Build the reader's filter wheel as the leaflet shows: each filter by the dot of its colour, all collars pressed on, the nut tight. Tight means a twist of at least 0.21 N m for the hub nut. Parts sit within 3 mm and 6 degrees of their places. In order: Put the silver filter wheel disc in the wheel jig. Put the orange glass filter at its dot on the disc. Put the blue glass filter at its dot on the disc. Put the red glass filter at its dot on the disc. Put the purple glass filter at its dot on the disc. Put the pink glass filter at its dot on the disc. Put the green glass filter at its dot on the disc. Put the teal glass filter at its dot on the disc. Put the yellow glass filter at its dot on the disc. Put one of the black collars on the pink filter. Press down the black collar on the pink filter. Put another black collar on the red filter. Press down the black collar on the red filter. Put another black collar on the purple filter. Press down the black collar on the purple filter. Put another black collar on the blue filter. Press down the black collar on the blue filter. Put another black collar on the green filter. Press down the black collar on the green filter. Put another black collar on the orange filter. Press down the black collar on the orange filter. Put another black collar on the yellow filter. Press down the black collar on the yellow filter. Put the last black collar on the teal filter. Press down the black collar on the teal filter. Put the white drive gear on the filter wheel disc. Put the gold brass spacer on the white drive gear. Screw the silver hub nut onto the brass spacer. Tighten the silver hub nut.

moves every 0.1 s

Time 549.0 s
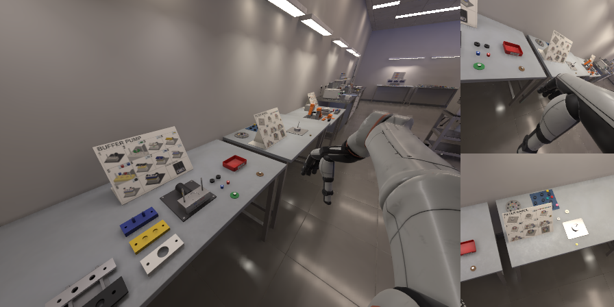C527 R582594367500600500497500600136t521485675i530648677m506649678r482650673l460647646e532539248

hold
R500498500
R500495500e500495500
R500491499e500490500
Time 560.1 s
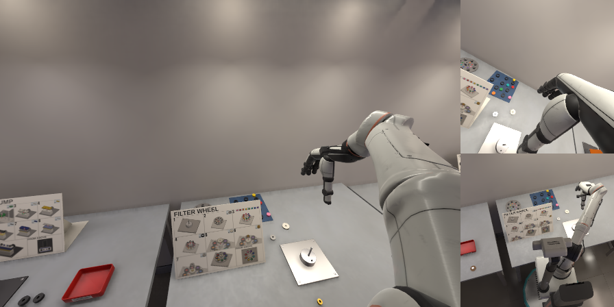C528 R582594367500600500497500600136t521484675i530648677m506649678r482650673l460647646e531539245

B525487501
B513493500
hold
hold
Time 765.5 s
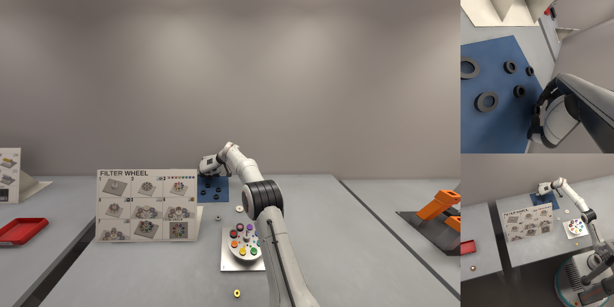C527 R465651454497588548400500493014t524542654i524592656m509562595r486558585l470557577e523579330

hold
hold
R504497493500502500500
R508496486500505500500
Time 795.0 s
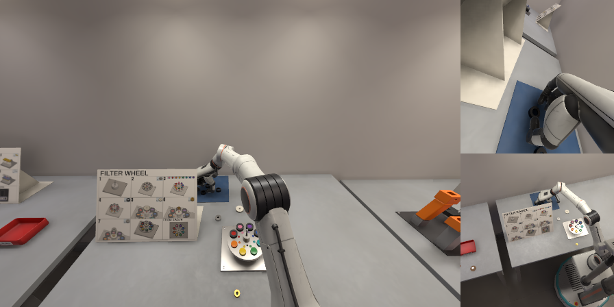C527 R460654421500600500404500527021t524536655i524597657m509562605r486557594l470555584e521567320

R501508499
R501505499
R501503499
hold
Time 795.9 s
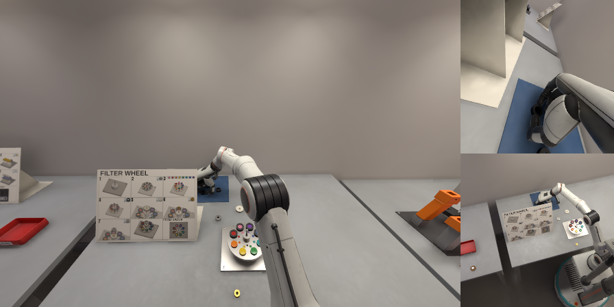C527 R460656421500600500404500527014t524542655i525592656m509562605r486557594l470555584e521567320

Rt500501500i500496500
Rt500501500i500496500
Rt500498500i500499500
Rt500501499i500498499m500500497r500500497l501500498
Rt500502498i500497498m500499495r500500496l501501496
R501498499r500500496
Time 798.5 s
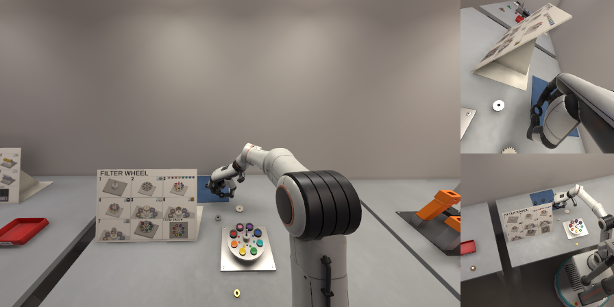C527 R490640398499600501405498531013t525542654i525589656m509564589r485561579l469559572e535546293

R532483461499501499500
R531483459499501499500
R528483459498501499500
R527483458498501499500
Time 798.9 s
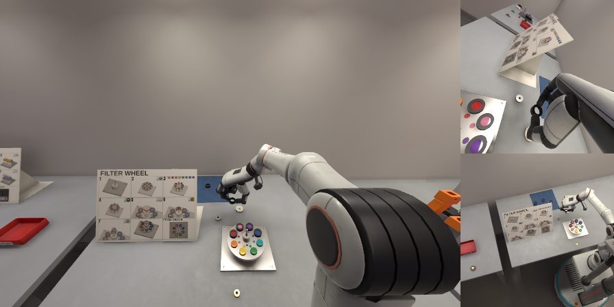C527 R503633381499600502406498533013t525542654i525589656m509564589r485561579l469559572e539540274

R525484456498501499500
R523486454498502499500
R521489453
R519492452497501499500
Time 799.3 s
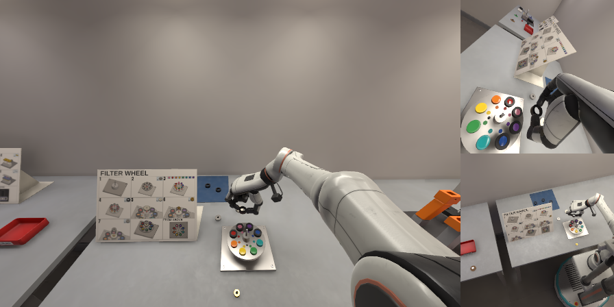C527 R514627362499600503407498536013t525542654i525589656m509564589r485561579l469559572e538538253

R516496451497501499500
R514500451498501499500
R511507456498501499500
R509516461497501499500
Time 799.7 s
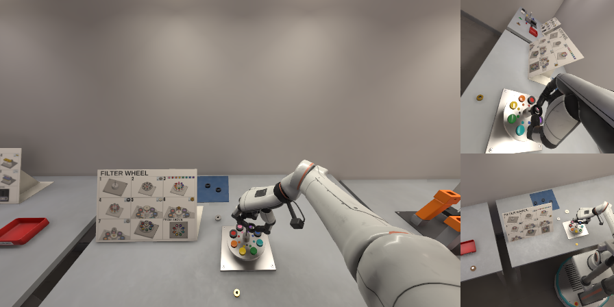C527 R520627341499600503407498538013t525542654i525589656m509564589r485561579l469559572e533542233

R506525472
R504529483
R502525492
R501519498
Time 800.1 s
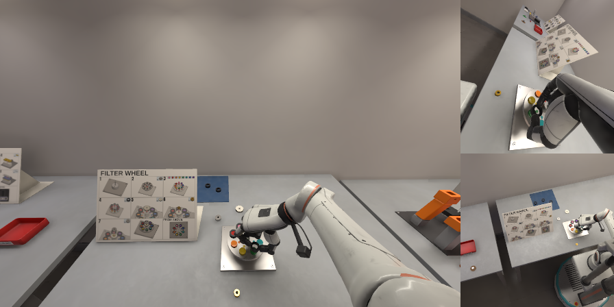C527 R522638332500600501408500538013t525542654i525589656m509564589r485561579l469559572e531543228

R500509500
R500502500
hold
hold
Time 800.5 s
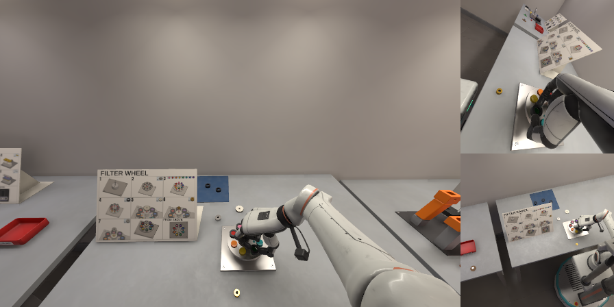C527 R522641332500600500408500538013t525542654i525589656m509564589r485561579l469559572e532543230

hold
hold
R500500501
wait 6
R500501501
R500501502
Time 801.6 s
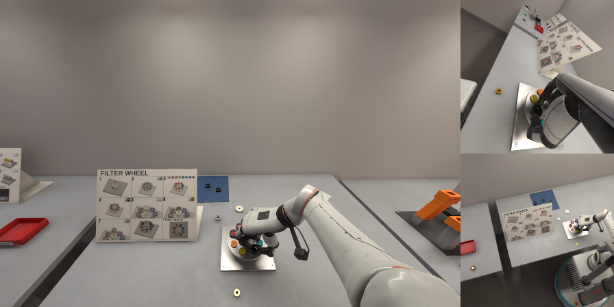C527 R522641333500600500408500538013t525542654i525589656m509564589r485561579l469559572e532543230

R500501502
R500501501
R500501500
R500502500
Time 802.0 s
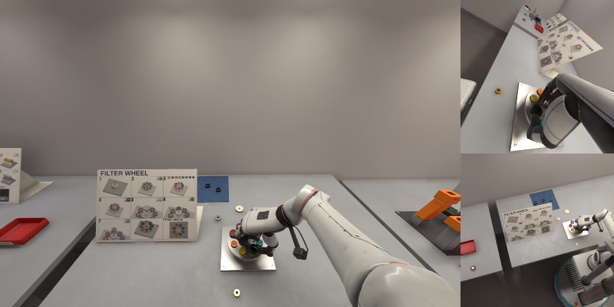C527 R521642333500600500408500538013t525542654i525589656m509564589r485561579l469559572e532542231

R500503500
R500504500
hold
hold
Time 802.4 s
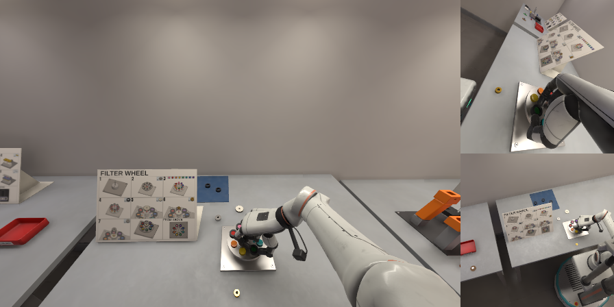C527 R521643333500600500408500538013t525542654i525589656m509564589r485561579l469559572e532542231

hold
Rt500502500i501498499
Rt499500500i500499500
Rt500499500i500501500
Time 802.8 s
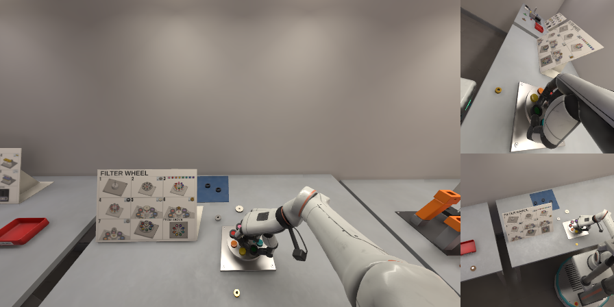C527 R521643333500600500408500538014t525542655i525589656m509564589r485561579l469559572e532542231

Rt500498500i499502500
Rt500498500i499503500
Rt500498500
Ri500502500
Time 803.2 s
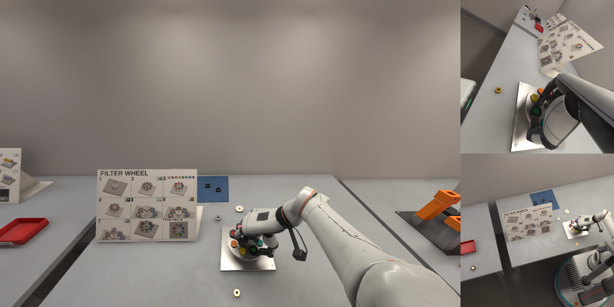C527 R521643333500600500408500538017t524539655i524592657m509564589r485561579l469559572e532542231

hold
hold
hold
Rr501500500l499500500
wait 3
R501494500r499500500l501500500
R501490500t500504500i500497500m499498517r499496515l502496513
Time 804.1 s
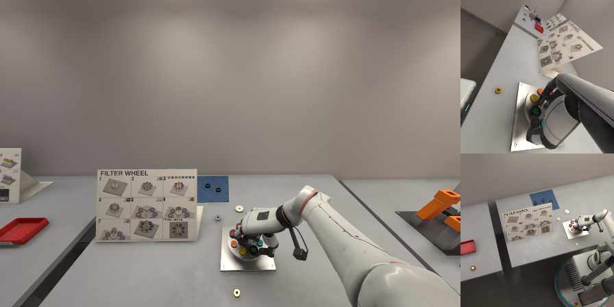C527 R521642333500600500408500538019t524538655i524593657m509564589r486561579l468559572e532542231

R500491500t500506500i500495500
R500495501
R499498500500500500500i501495500r500501504
Rt500502500i501495500m500500501l501500500
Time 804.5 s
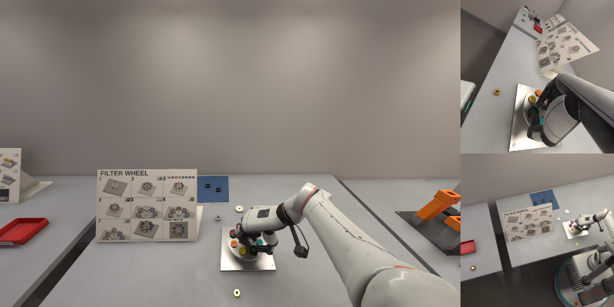C527 R521639333500600500408500539009t525544655i525588657m508562605r486557594l469555585e532543230

Ri501495500
Rt500503500i500495500
R500501500t500503500i500495500
R500502500t500504500i500494500
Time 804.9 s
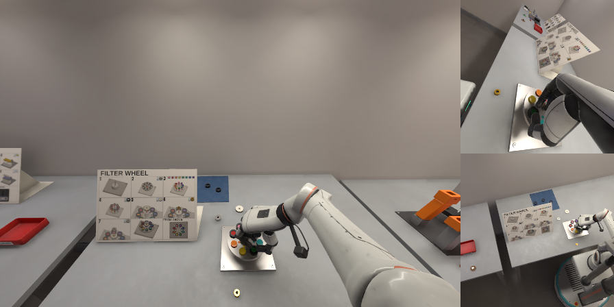C527 R521640333500600500408500538003t525547655i526582657m509561605r486557593l470555585e532543230

R500503500t500504500i501494500
R500505500t500504500i501494500
R500509499t500504500i501494500
R500512499t500504499i500496499
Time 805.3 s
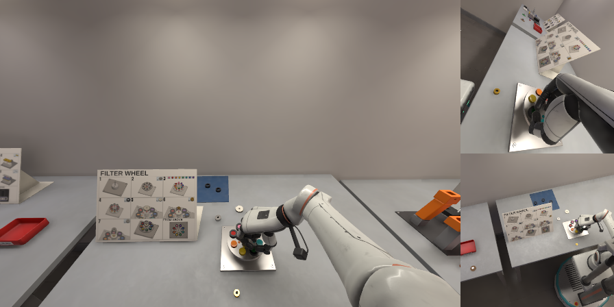C527 R521641334499600501408499539000t525552655i527575657m509561605r486557593l470555585e532542230

R500513498t500504500
R501516498t500504500
R501516498
R501516498t500503501
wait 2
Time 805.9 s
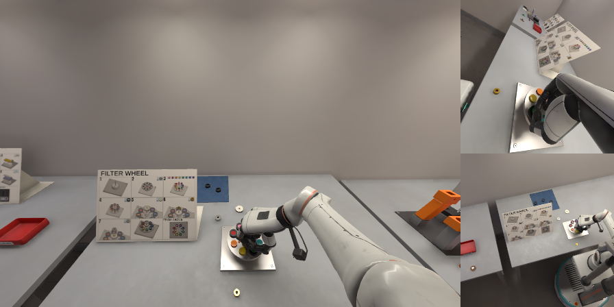C527 R521642334498600501408498539000t524555653i527574654m509562605r486557593l470555585e532542232

R501510498
R501503498
R500498498t500503501i499503502
R500492498t500496500i499506501
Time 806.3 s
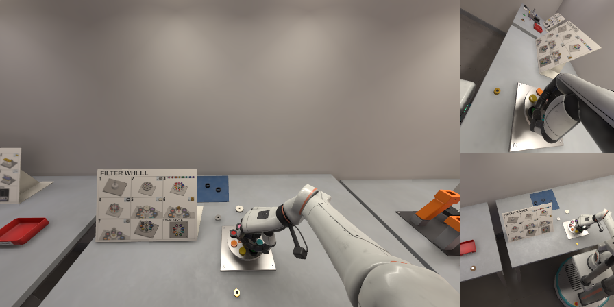C527 R521641333500600500408500539000t524557655i526576656m509562605r486557594l470555585e532542231

R499485500t500490501i498512501
R497479503t500485500i498515500
R492475511t500483500i498516500
R487471520500498500500
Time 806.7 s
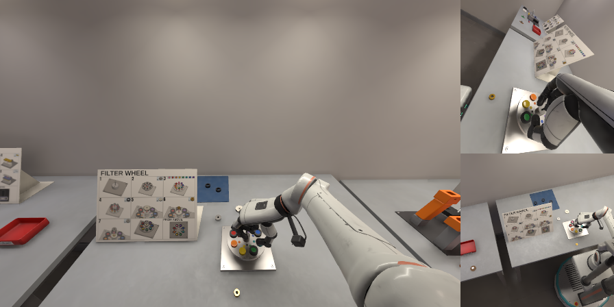C527 R520633336500600500408500538012t524543655i525591657m509562605r486557594l470555585e533543229

R482471530
R480477538500498500500
R478486544500498501500
R478495547501498501500
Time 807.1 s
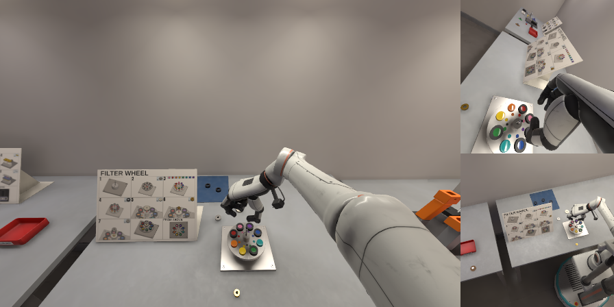C527 R509623354501600499406501535022t524536654i524596657m509562605r486557594l470555585e538539244

R480502547501498501500
R481505548502498501500
R481509549502498501500
R482511548502498501500
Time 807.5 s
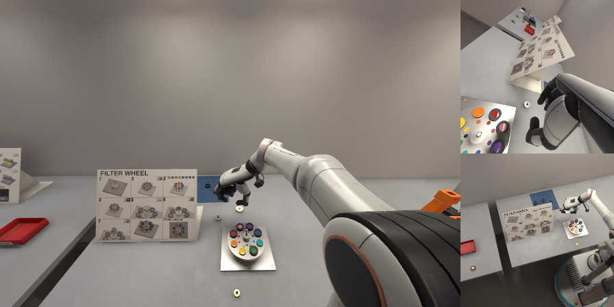C527 R500626375501600498405502531021t524536655i524596657m509562605r486557594l470555585e538538266

R482513547502498502500
R481514547502498502500
R480516546502498501500
R479518545
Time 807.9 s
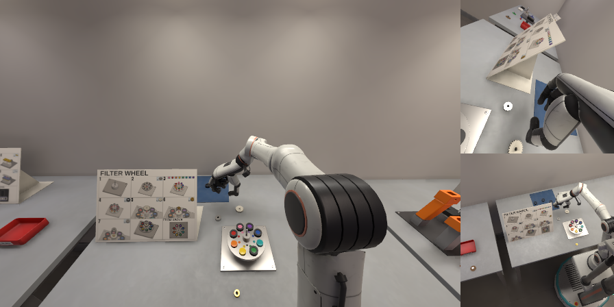C527 R491632395501600498404501528021t524536655i524596657m509562605r486557594l470555585e536544289

R477518543502499501500
R475518542502498501500
R472518540503498501500
R469518538503498501500
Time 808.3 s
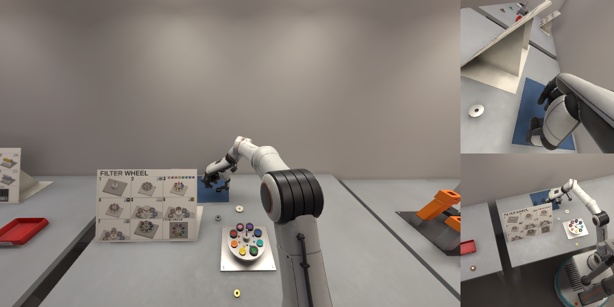C527 R480639411501600498403501525021t524536655i524596657m509562605r486557594l470555585e531555308

R465517535502498501500
R463517532502498501500
R459515528502498501500
R457513524
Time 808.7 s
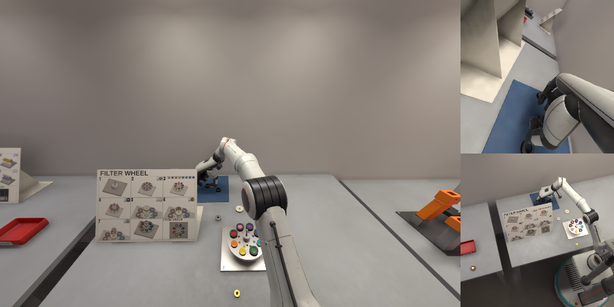C528 R463647425501600498402501522021t524536655i524596657m509562605r486557594l470555585e522571324

R457510520502499501500
R458509516502498501500
R467506511
R478504506
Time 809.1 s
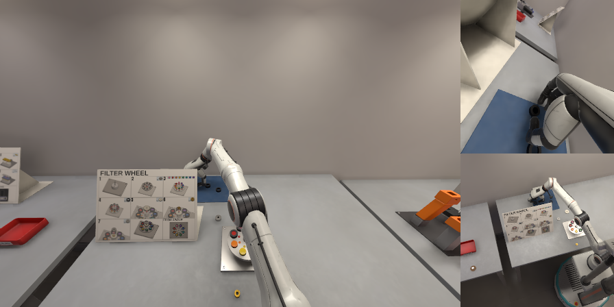C528 R444651432501600499402501519021t524536655i524596657m509562605r486557594l470555585e513590333

R491500503
R498500501
hold
hold
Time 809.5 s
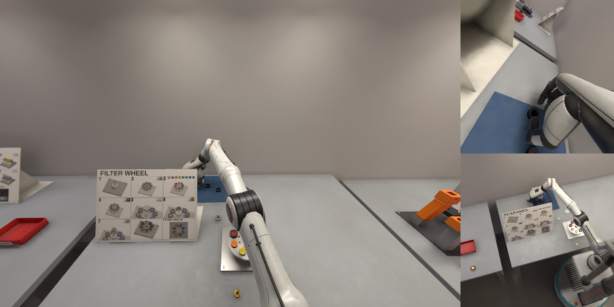C528 R443652433500600500402501520021t524536655i524596657m509562605r486557594l470555585e512593334

hold
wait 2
R501498499
hold
hold
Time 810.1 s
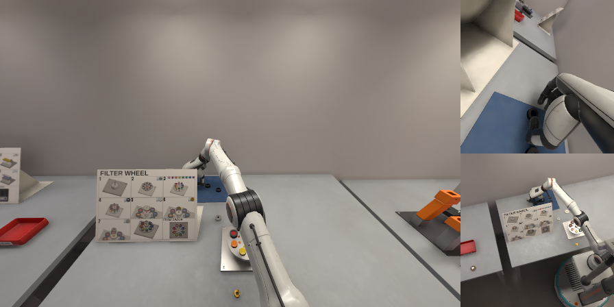C528 R443651433500600500402500520021t524536655i524596657m509562605r486557594l470555585e512593334

hold
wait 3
R503499498
R504500497
R503501498
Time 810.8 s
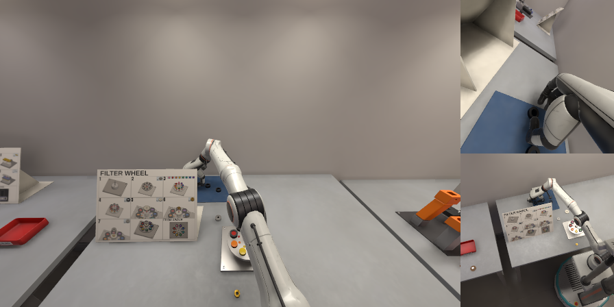C527 R443652432500600500402500520021t524536655i524596657m509562605r486557594l470555585e512591334

R502503499
R501505499
R501507499
R501507499
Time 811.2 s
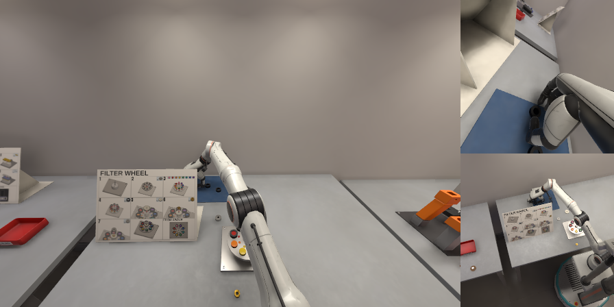C527 R444655433500600500402500520021t524536655i524596657m509562605r486557594l470555585e512591334

R501506499
R501503499
hold
R501500499
Rt500504500i500497500
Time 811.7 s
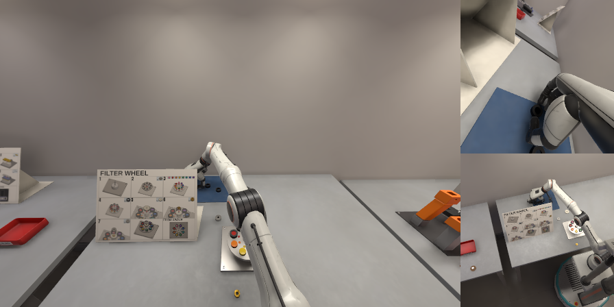C527 R443656433500600500402500520021t524536655i524596656m509562605r486557594l470555585e512591334

Rt500507500i500495500
Rt500506500
Rt500503500i500495500
Ri500495500
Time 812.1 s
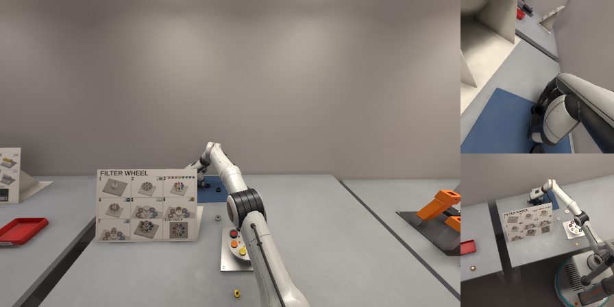C527 R443656433500600500402500520013t524542655i524592656m509562605r486557594l470555585e512591334

Rt500501500i500499500
Rt500498499i500499499
Rt500501498i500497498m500500496r500501496l500501497
Rr500500496l501500496
R501497499t501503499i501495499m500500495r500500496l501501496
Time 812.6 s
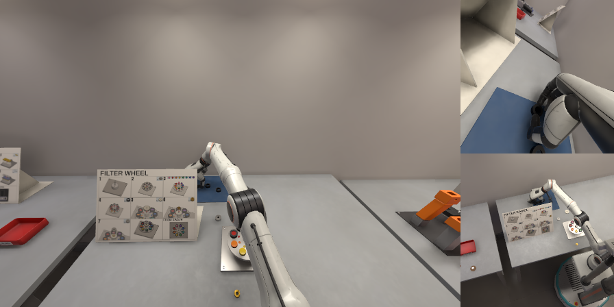C527 R443656433500600500402500520013t524542653i525591655m509562602r486557591l470556582e512591334

R501495498t500503500m500500495r500500496l501501496
R501492498r500500496
R501490499t500504499m500500496r500501496l500501497
R501489499i500496499m500500496r500501496l500501497
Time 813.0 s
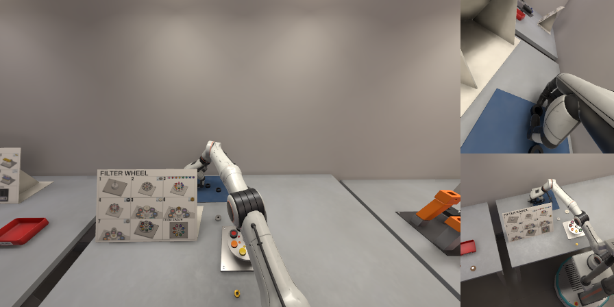C527 R444654432500600500402500520012t524542654i525589656m509562597r486557586l470557578e512591333

R501491499m500500496r500501496l500501497
R501494499m500500496r499501496l500501497
Rm500501496r499501497l500501497
hold
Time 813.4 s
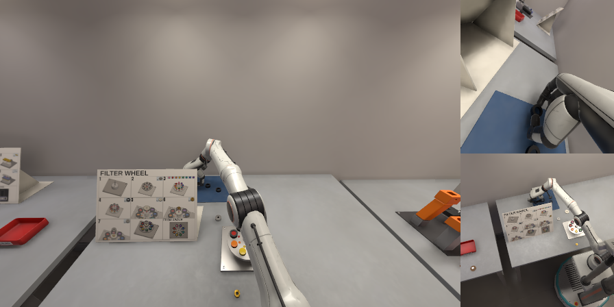C528 R444652433500600500402500520012t524542654i525589656m509562592r486559581l469559574e512591334

Rm500502498r500502498l500501498
hold
hold
R509498496
R520496493
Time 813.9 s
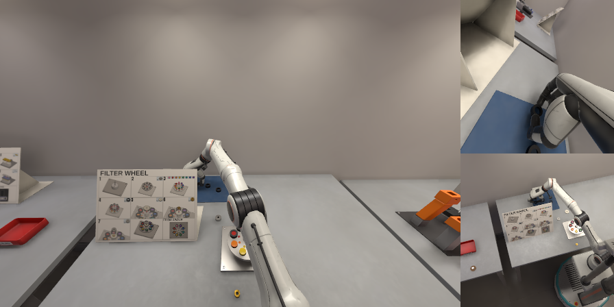C528 R445652432500600500402500519013t524542654i525589656m509564590r486560580l469560572e513589333

R534491489500499501500
R544490484
R548488479500499500500
R547487475
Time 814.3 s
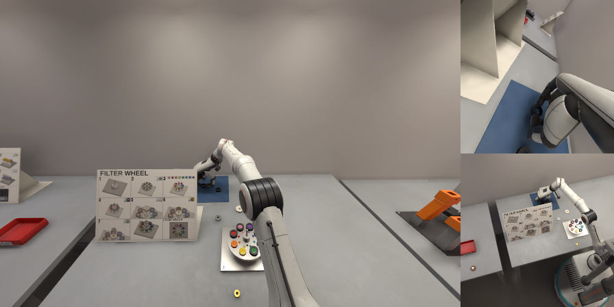C528 R459649427499600501402499519013t524542654i525589656m509564590r486560580l469560572e522572325

R545487471
R544486466499499499500
R539486462
R534486461
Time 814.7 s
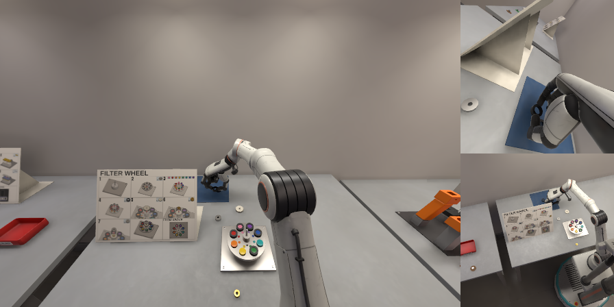C527 R480643412499600502402499518013t524542654i525589656m509564590r486560580l469560572e531556310

R530486459498499499500
R526486456498498499500
R521486454
R519486452
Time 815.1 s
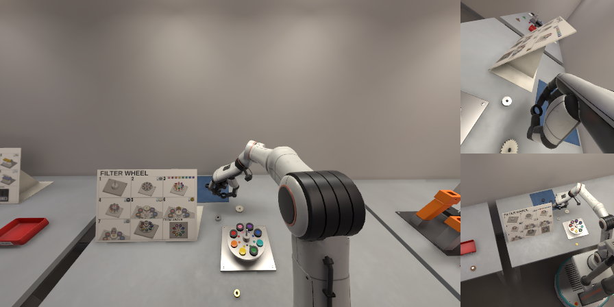C527 R492637394499600502401499516013t524542654i525589656m509564590r486560580l469560572e536545292

R517486450498499499500
R515486448
R512487447
R511488446498498500500
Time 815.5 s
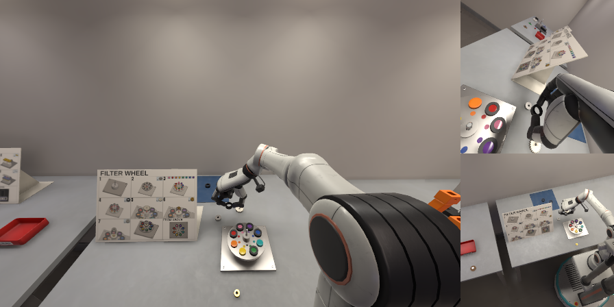C527 R499632372499600502401499516013t524542654i525589656m509564590r486560580l469560572e538539271

R509490445
R508493446
R507498451497499499500
R506503456
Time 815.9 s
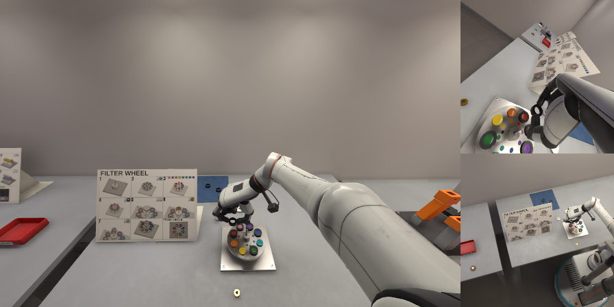C527 R502629349499600502401499514013t524542654i525589656m509564590r486560580l469560572e539538248

R504514468498499499500
R503523480
R501523491
R501518497
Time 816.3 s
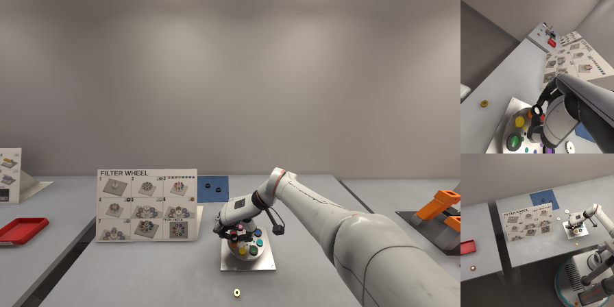C527 R504636339500600501401500514013t524542654i525589656m509564590r486560580l469560572e539539241

R501510500
hold
hold
R500499499
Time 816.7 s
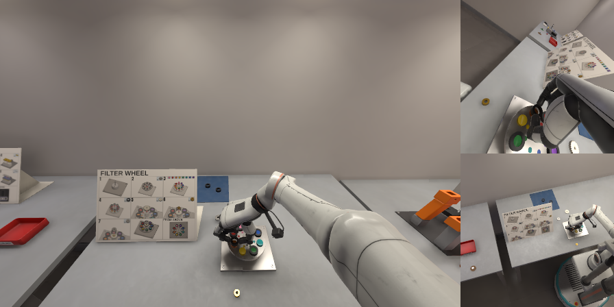C527 R504640339500600500401500514013t524542654i525589656m509564590r486560580l469560572e539539243

hold
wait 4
R500500501
hold
hold
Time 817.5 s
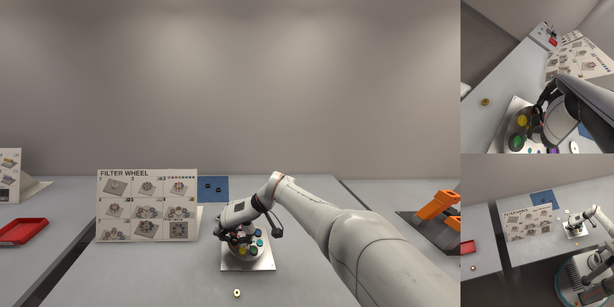C527 R503640339500600500401500514013t524542654i525589656m509564590r486560580l469560572e539539243

hold
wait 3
R501502500
R500504501
R500505501
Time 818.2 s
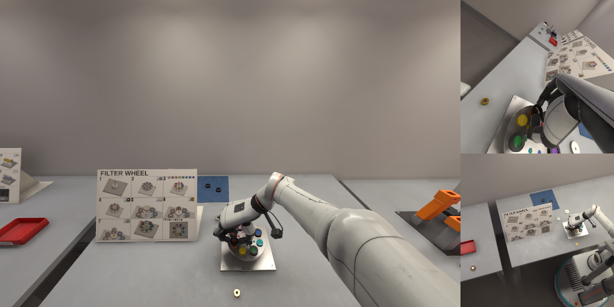C527 R503641339500600500401500514013t524542654i525589656m509564590r486560580l469560572e539539244

R500505500
R501504500
R501503500
R501502500
